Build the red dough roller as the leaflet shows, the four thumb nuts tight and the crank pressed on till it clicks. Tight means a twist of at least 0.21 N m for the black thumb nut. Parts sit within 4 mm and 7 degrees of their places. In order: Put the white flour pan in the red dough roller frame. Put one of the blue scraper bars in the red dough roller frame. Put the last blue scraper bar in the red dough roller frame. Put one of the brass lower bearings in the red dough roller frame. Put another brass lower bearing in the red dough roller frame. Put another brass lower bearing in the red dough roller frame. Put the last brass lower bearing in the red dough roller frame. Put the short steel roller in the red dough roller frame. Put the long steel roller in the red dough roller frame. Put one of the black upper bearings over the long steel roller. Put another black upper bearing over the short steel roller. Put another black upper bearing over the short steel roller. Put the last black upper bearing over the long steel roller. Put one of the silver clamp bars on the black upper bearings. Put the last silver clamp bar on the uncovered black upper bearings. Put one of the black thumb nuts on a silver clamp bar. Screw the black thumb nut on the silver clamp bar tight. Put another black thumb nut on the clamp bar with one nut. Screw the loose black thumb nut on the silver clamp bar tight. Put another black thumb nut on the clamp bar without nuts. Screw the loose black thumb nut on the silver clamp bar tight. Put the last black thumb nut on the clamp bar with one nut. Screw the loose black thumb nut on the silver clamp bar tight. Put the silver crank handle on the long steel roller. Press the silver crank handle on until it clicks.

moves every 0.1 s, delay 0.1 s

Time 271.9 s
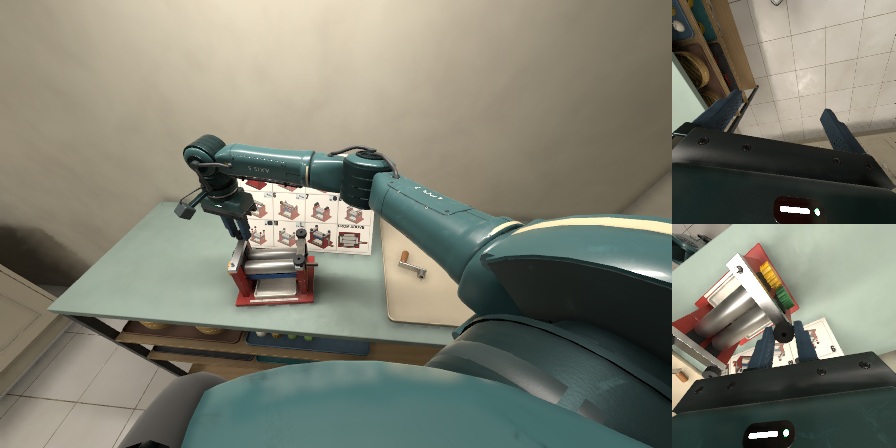C544 R439604349499600499405499530028e513552331 L378581225501600500452500412110e389540153 E469543

R500500500500545500500
R500500500500554500500
R500500500500555500500
R500500500500555500500
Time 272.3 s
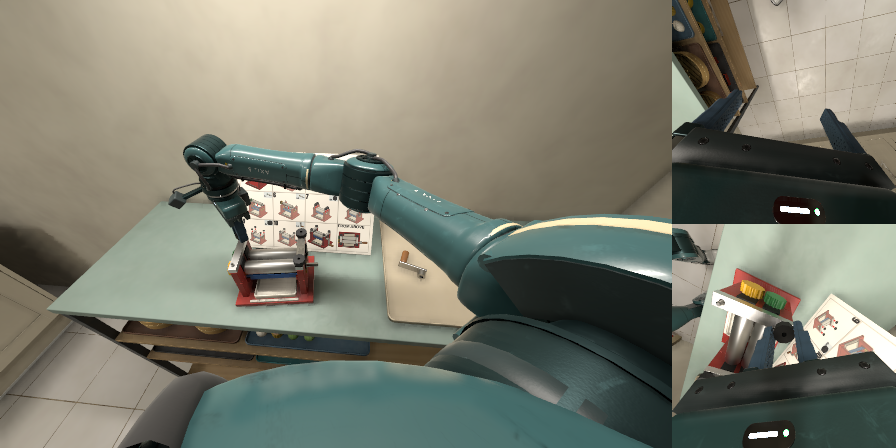C544 R440604349499600500434499575027e513553330 L378580225501600500452500412110e389540153 E469543

R500500500500556500500
R500500500500556500500
R501500500500555500500e499507498
R501500500500555500500
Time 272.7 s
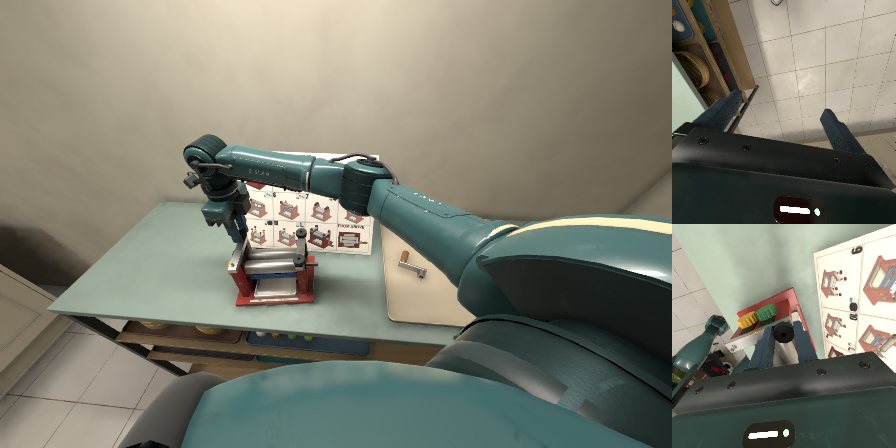C544 R442604348499600501522499597027e513555330 L378580225501600500452500412110e389540153 E469543

R501500500499556500500
R500500500499556500500
R500500499499555500500
R500500499499555500500
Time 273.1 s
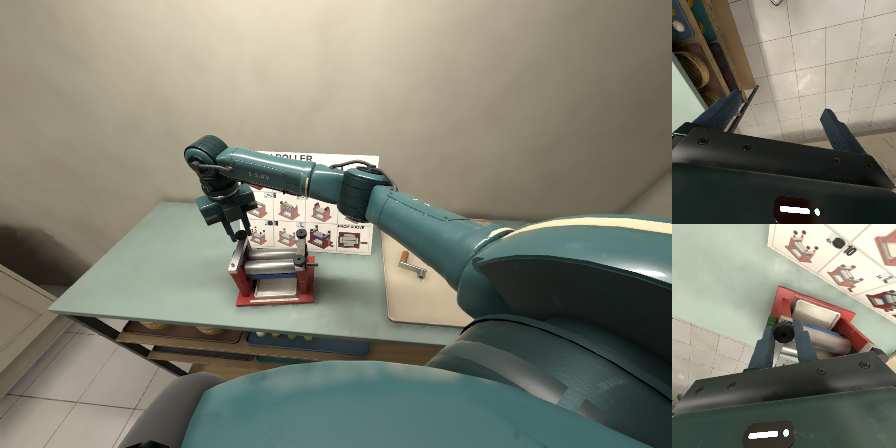C544 R442604346500600501588500548027e513558329 L378581225501600500452500412110e389540153 E469543

R500500499499555500500
R500500499500555500500e497509496
R500500499500555500500
R500501499499556500500
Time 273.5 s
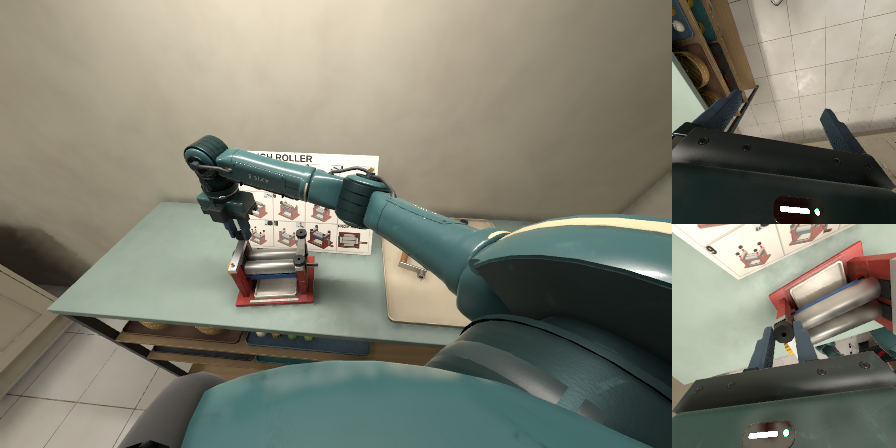C544 R441604345501600501595500468027e512561328 L378581225501600500452500412110e389540153 E469543

R499501499499556500500
R499501499499556500500
R499501499499552500500
R499501499499532500500
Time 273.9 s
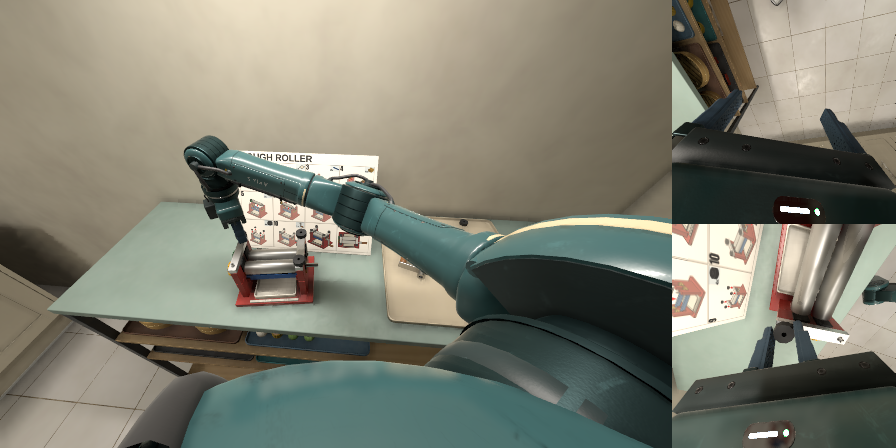C544 R439605345501600500539499408027e511564326 L378581225501600500452500412110e389540153 E469543

hold
hold
R499501499499500500500
hold
R499501499499500500514
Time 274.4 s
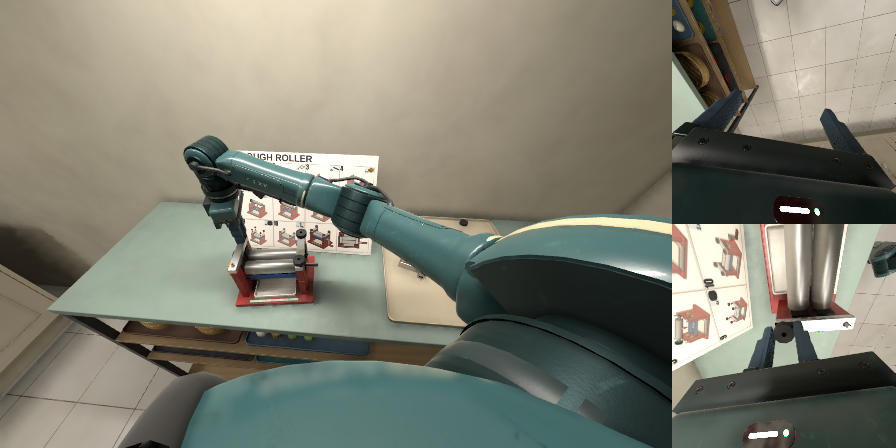C544 R439605345501600500522499402027e510564326 L378581225501600500452500412110e389540153 E469543

R500500500499498500507
R500499500500494500500
R501498500500475500500
R501499500500455500500
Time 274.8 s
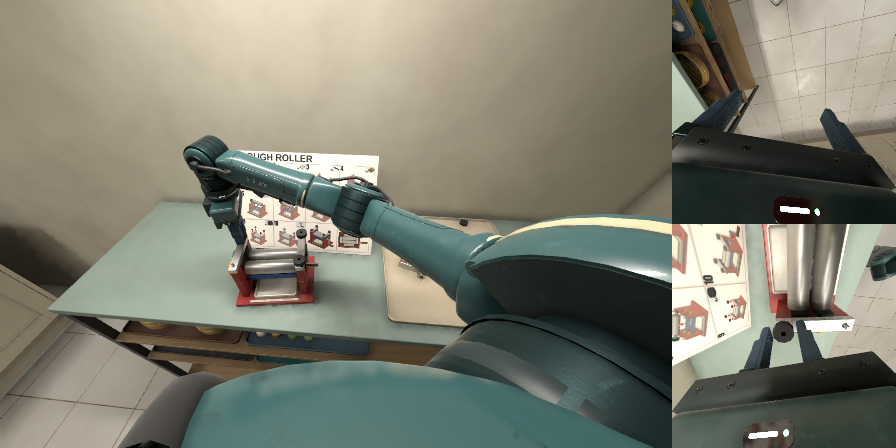C544 R439604345501600499530499405034e511564326 L378581225501600500452500412110e389540153 E469543

R500500501500447500500
R500500500500445500500
R500499500500445501500e502496503
R500499501500445501500
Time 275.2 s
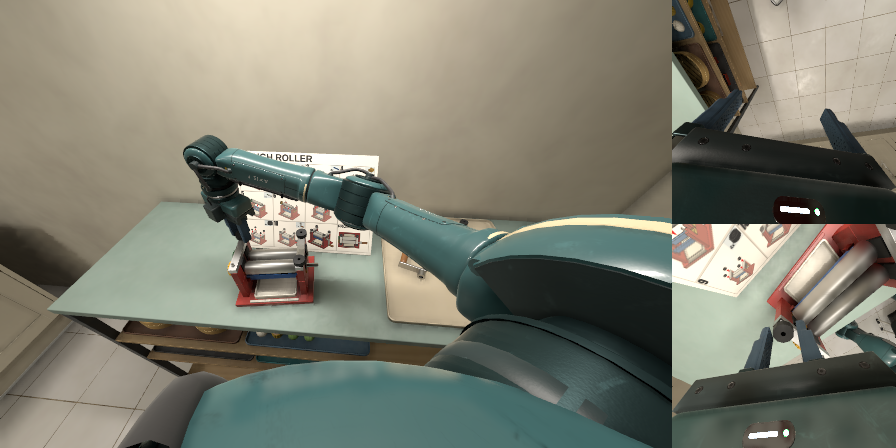C544 R441604345501600500589499455034e512561327 L378581225501600500452500412110e389540153 E469543

R500500500500445500500
R500500500500445500500
R500500500500444500500
R500501500500445501500
